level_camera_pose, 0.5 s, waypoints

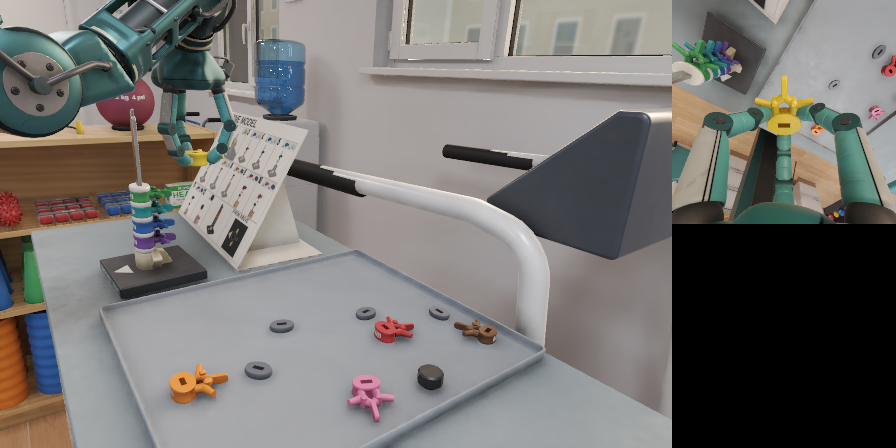R -207 122 683, 0 100 1, 62 0 -78, 31, tips 0 -25 152, 22 13 153, -18 10 152. Base. Camera 1231, 1 31 95, 100 -4 0
R448530421500600501562500422031t500500500i500500500m500500500 B500500500

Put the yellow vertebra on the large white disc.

R430509435500600500530500405016t500504499i495497498m504498498
